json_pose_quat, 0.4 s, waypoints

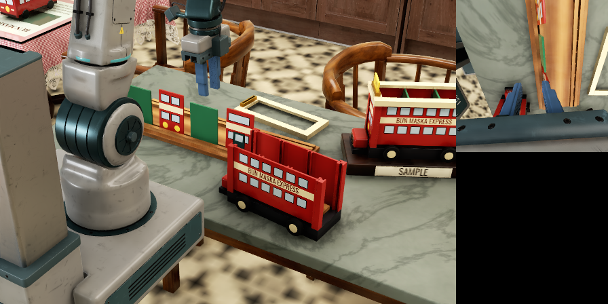R 419 17 175, 0 -6 -100, 100 -5 0, 32. Base. Camera -647 -652 774, 74 43 -52, 51 -86 1
{"arm": {"position": [0.419, 0.017, 0.175], "rotation": [0.022, 0.723, 0.690, -0.022], "gripper": 0.032}, "base": [0.000, 0.000, 0.000]}

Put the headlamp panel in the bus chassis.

{"arm": {"position": [0.446, 0.128, 0.161], "rotation": [0.000, 0.711, 0.703, -0.001]}}
